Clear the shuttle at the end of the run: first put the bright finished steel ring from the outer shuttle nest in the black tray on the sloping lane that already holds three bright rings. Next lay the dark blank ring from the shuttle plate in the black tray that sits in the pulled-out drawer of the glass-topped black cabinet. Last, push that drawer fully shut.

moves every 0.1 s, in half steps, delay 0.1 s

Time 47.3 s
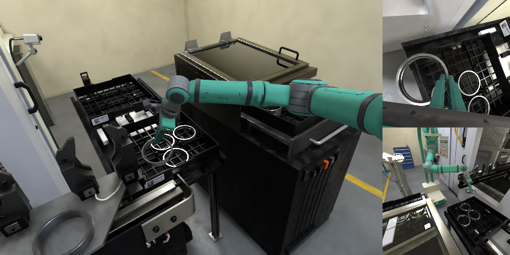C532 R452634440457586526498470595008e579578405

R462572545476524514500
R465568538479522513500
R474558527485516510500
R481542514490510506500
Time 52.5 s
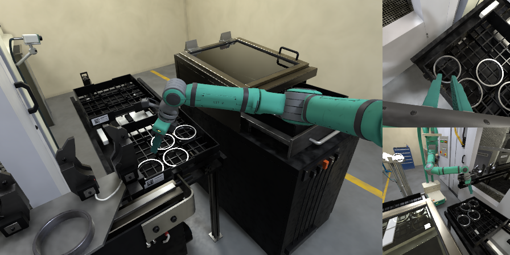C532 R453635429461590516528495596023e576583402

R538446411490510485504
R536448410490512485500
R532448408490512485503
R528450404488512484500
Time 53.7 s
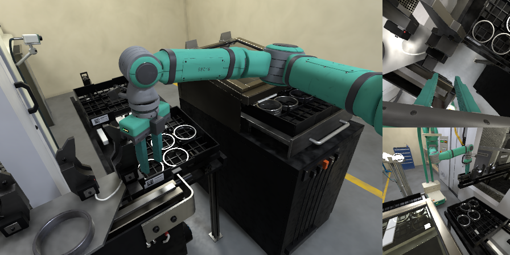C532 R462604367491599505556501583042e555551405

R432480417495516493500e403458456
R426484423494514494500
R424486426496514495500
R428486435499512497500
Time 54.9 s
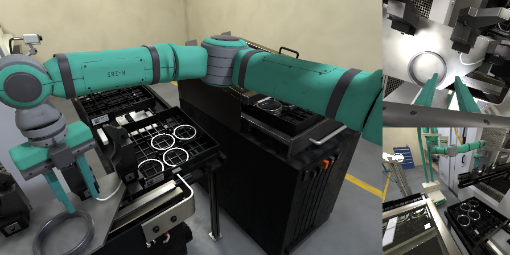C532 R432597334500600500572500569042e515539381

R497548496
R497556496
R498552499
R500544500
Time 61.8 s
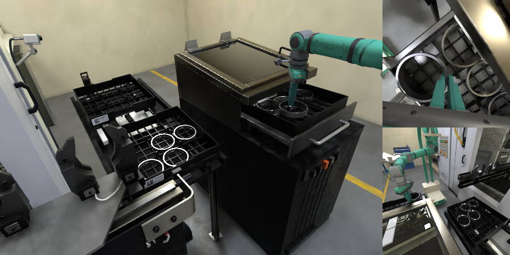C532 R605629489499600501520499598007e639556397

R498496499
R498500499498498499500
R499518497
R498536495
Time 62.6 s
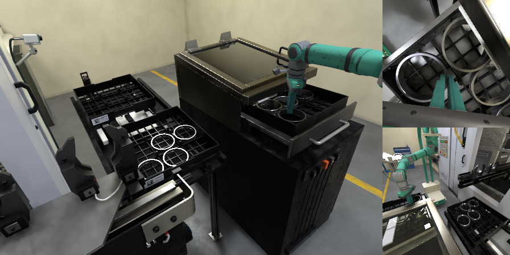C532 R605640488499600501519499598007e638561397

R501520498
R500516500
R500508500
hold
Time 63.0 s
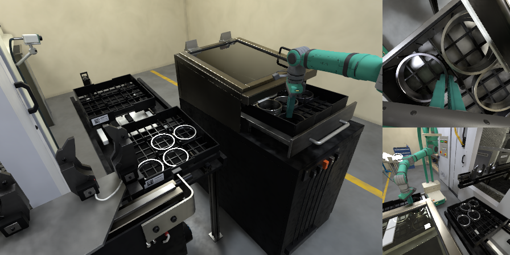C532 R605645488499600501519500598007e637564397

R500498500
hold
R500500500500500500514
R500500500500500500509
hold
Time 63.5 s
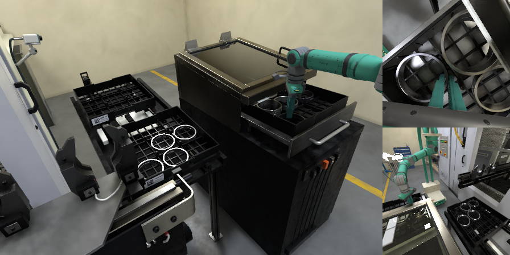C532 R605645488500600500519500598021e637564397

hold
hold
hold
R500472500
R499442502502500501500
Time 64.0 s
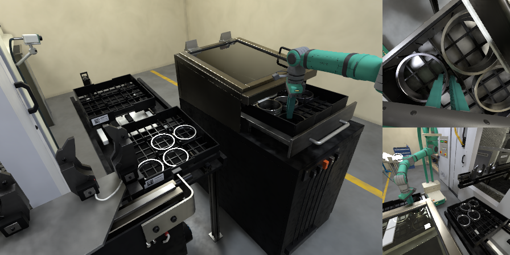C532 R605644488500600500519500598016e637564397

R499420506506502510500e525474491
R497414510508502518500
R495432513513502526500
R495458513517504532500
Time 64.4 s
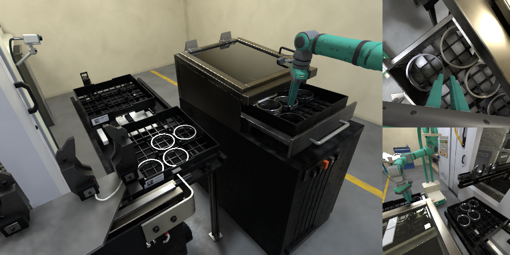C532 R604627490490599506521496598016e642558395

R499478511517504535500
R500484509520504534500
R499488506521504532500
R501490503521504532497
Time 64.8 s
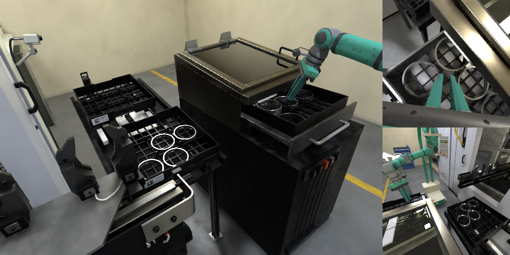C532 R604622492467592521526488596016e654564387

R503494499523504533500
R507494495524504531497
R510494490525504530500
R512494486526506528500
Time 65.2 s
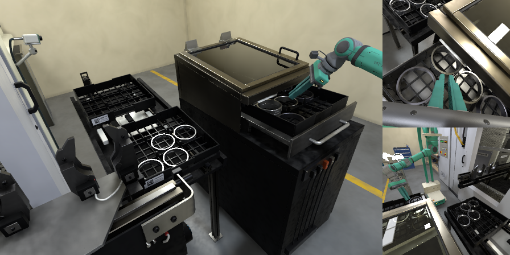C532 R605620492448577537532478592010e663577374

R515496481526508528500
R519498474526508528496
R526500466528510524500
R530502457529514523495
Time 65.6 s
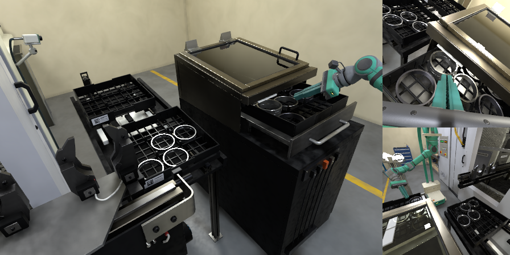C532 R609619487437556554543468584003e668595357

R540508444526520519500
R550514434522524514500
R558522427513530505500e465588378
R560530428503534499500
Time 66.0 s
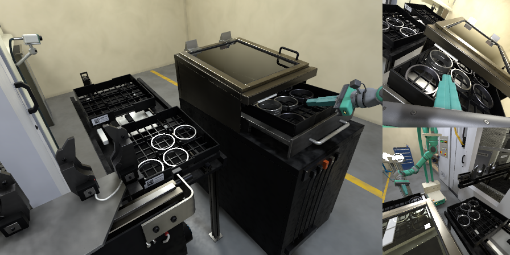C532 R620622474442537573561460569000e665617331

R554536439491532495500
R549542452482530490500
R544546465475528491500
R540548477471524491500
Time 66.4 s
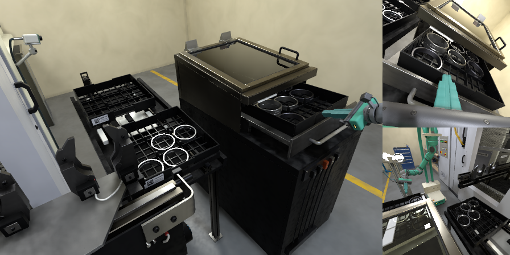C532 R631629461464544582574461554000e658629312

R534552489468522492500
R524552497467520493500
R517554507471518495500
R507552516475514495500
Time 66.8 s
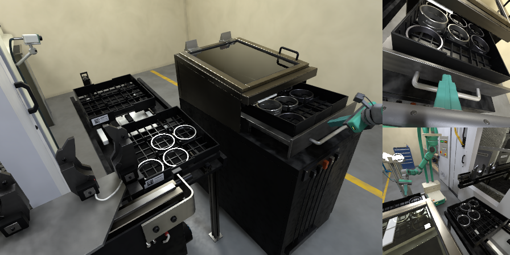C532 R638641459479564574581469550000e660627314

R494544524
R484530530496502500500
R477516533
R474506538
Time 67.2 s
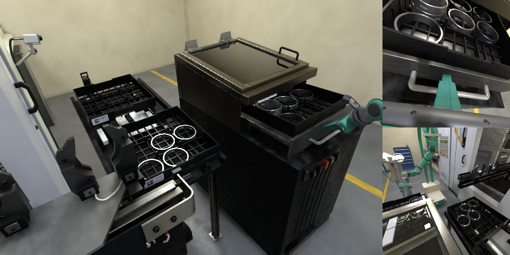C532 R636649465483571569583473549000e660625322

R466502550
R457502561
R452502571
R447502576
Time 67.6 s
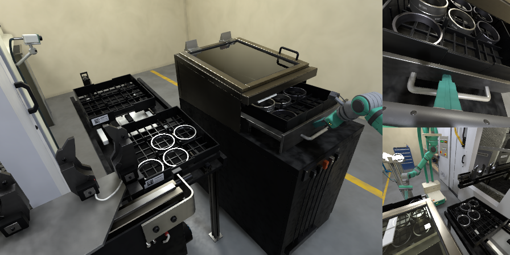C532 R629649475483571569583473548000e659623332

R445500579
R446500578
R446500578
R447500576
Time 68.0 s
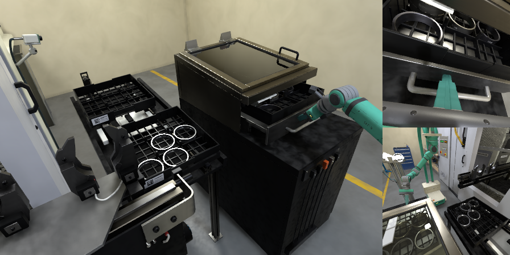C532 R618650492483571568583473549000e655618349

R447500576
R449500572
R457498561
R465498547
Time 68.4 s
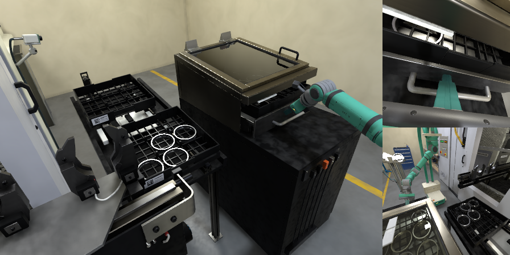C532 R607650508483571568583473549000e647611365

R475498537
R479498530
R481498526
R483498523
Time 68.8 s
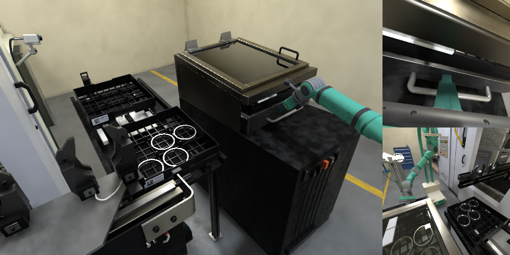C532 R602650516483571569583473548000e642607374

R490498515
hold
hold
R503490495
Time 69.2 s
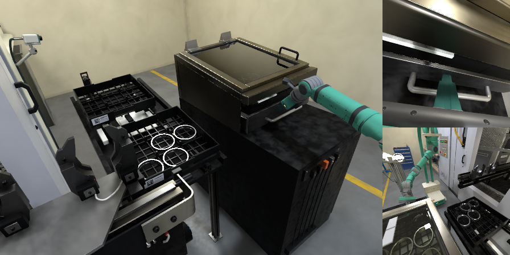C532 R602650516484572568583473549000e641605375

R516480475504500500523
R533462452
R538444443499500502536
R537436445
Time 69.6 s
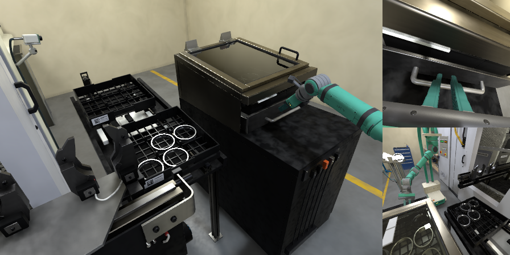C532 R606643509484570569583472548037e646608370

R531436453500498500512
R524448465
R517464477
R509482489
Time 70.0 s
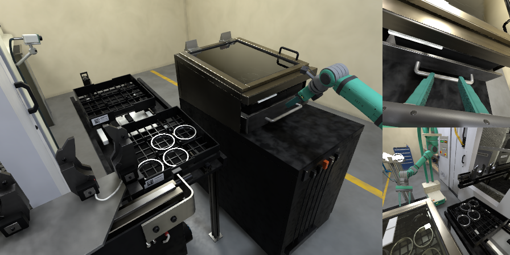C532 R612631500483570569583472548060e654607363

hold
hold
hold
hold
